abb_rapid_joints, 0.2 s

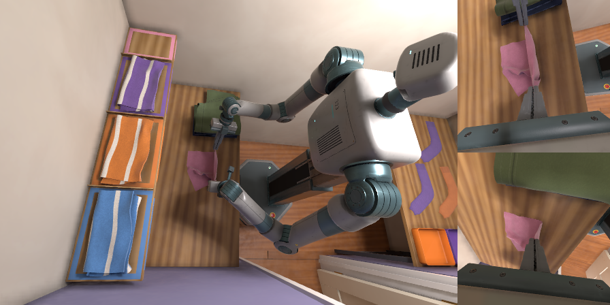R joints 0 7 -9 114 33 -95 106, 466 -101 107, 17 47 -86, -98 1 -19, 2. L joints 8 19 -29 116 30 -95 -53, 466 103 108, 15 -30 -94, -99 1 -16, 2. Torso joints 939. Base. Camera 584 338 1202, -16 -35 -92, -98 -1 17
T_ROB_R: MoveAbsJ [0.1,6.9,-8.9,114.4,32.8,-95.4,105.9], vmax, fine, tool0;
T_ROB_R: g_MoveTo 2.2;
T_ROB_L: MoveAbsJ [8.2,18.6,-28.8,115.8,30.3,-94.7,-53.3], vmax, fine, tool0;
T_ROB_L: g_MoveTo 2.5;
Set_torso [939.0];
Set_base [0.0,0.0,0.0];

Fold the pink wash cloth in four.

T_ROB_R: MoveAbsJ [0.3,6.8,-9.0,114.1,32.7,-95.7,106.0], vmax, fine, tool0;
T_ROB_R: g_MoveTo 5.6;
T_ROB_L: MoveAbsJ [8.3,18.6,-28.8,115.4,30.6,-94.9,-53.3], vmax, fine, tool0;
T_ROB_L: g_MoveTo 0.0;
Set_base [0.0,0.1,0.0];
